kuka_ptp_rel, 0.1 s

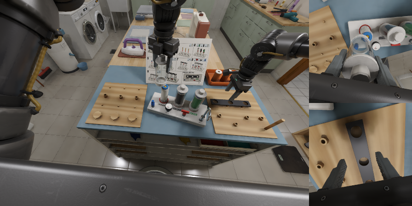R joints 108 39 -127 83 -67 17 -137, 581 -390 983, 0 0 -100, 100 0 0, 62. L joints 124 -5 -116 73 -73 41 135, 554 9 1162, -1 0 -100, -53 -85 1, 56. Torso joints 779. Camera 124 5 1466, 59 5 -80, 9 -100 0

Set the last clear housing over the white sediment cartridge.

R: PTP_REL {A1 -0.04, A2 -0.05, A3 -0.01, A4 -0.11, A5 0.01, A6 0.04, A7 -0.05}
L: PTP_REL {A1 -0.58, A2 -1.10, A3 -0.14, A4 -1.23, A5 -0.08, A6 -0.31, A7 0.79}
L: GRIP(46.2)
